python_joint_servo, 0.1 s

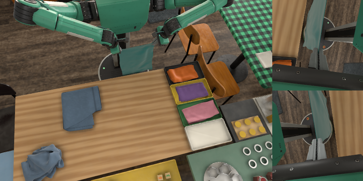R joints 141 36 -128 136 -37 46 -22, 323 -77 314, -24 35 -91, 97 -1 -26, 2. L joints 126 57 -112 138 -51 67 -18, 325 153 316, -25 -34 -91, -97 1 26, 2. Torso joints 660. Base. Camera 1044 -190 1293, -39 13 -91, 25 97 3
right.servo_j([2.467, 0.621, -2.240, 2.375, -0.646, 0.805, -0.391])
right.gripper.move(0.002)
left.servo_j([2.197, 0.990, -1.958, 2.405, -0.882, 1.171, -0.308])
left.gripper.move(0.002)
torso.move(0.660)
base.move(0.000, 0.000, 0.000)

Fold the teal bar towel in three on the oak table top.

right.servo_j([2.473, 0.625, -2.235, 2.374, -0.639, 0.813, -0.392])
right.gripper.move(0.003)
left.servo_j([2.203, 0.993, -1.957, 2.403, -0.874, 1.176, -0.310])
left.gripper.move(0.003)
torso.move(0.656)
